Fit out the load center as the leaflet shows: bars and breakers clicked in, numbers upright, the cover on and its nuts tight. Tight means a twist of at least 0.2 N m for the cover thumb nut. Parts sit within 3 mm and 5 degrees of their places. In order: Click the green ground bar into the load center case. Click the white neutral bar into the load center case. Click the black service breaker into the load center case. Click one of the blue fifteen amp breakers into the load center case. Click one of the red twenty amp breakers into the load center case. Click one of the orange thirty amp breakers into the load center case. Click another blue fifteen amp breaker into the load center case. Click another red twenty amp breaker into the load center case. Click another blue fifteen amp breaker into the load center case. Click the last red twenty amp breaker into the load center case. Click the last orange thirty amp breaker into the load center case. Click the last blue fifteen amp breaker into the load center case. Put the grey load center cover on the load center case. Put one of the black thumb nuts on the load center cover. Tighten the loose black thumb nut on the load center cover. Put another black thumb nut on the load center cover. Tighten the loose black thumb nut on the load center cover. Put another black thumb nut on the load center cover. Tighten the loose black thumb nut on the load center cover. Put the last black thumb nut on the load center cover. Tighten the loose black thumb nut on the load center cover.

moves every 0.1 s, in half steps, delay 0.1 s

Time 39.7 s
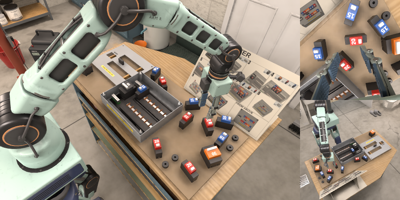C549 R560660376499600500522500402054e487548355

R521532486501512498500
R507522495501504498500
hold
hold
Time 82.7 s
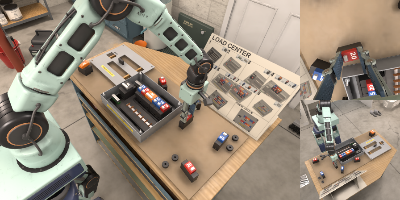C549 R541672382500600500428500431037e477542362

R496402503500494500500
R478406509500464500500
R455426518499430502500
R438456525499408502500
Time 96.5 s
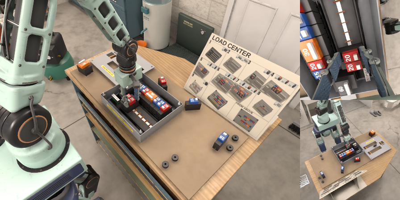C549 R479672402501600501425501434049e449527366

hold
R499478497
R504454497500500500505
R523442489
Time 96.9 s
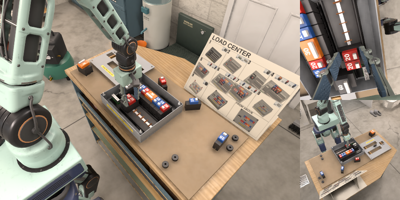C549 R479667401501600501425501434052e447525363

R548446479
R575466466
R591488456500498500500
R597500454
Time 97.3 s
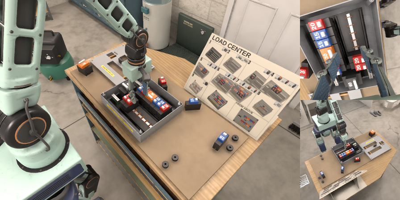C549 R494659394501600502425502434054e451523356

R598502455500498500500
R599502454
R599500454498498499500
R599500454498496499500
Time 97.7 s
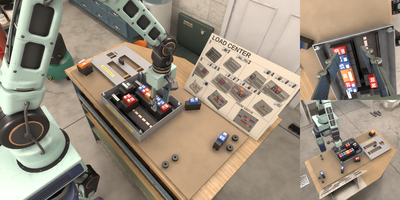C549 R513659385500600501426501433054e459526354

R598500455
R599502454
R600502452500498500500
R599500454
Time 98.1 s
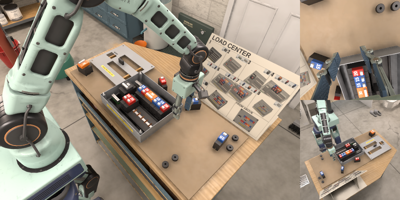C549 R538659374499600501428500431054e474534351

R598500455499498497500
R599500454499498497500
R598502453
R593504457
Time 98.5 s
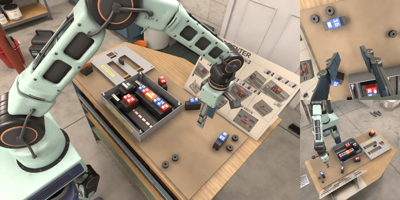C549 R560659363499600500429500430054e487544347

R581510463501498498500
R555524476
R527534487
R508524497
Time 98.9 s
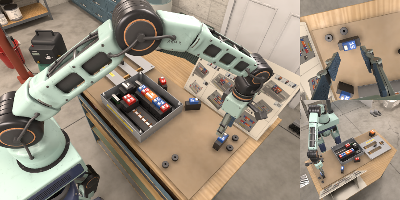C549 R572663358499600501429500429054e494553345

R503508499
hold
hold
R499514497
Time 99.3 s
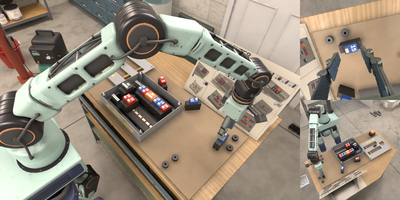C549 R573665357500600500429500429054e495555345

R498530495
R500542496
R500540500498500499492
R498528499
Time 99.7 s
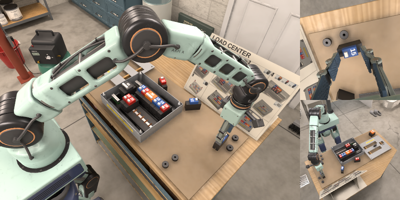C549 R572672357500600500429500429054e497559345

R500512500500500500471
R500504500
hold
R500504500
